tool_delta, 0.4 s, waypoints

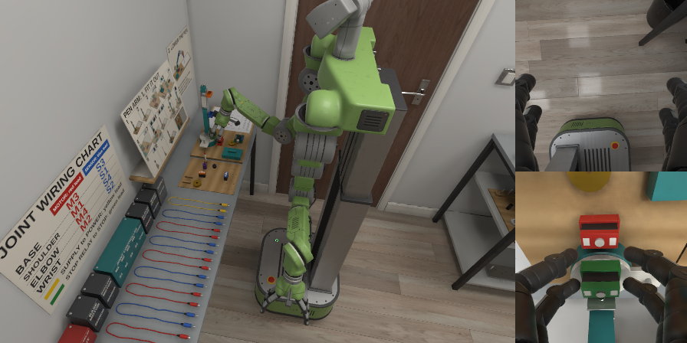R -180 1018 1292, -34 94 7, -17 1 -99, 45, tips 18 -30 147, 18 30 147, -18 32 146, -18 -31 146. L 132 1060 396, -8 94 -34, -97 0 24, 126, tips 18 74 147, 18 -74 147, -18 -74 147, -18 74 147. Base. Camera 1082, 3 71 71, 100 -4 0

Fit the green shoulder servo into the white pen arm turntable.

R497502488500500500501t500500500i500500499m500499500r500500500 L500500500500500501500 B500500500
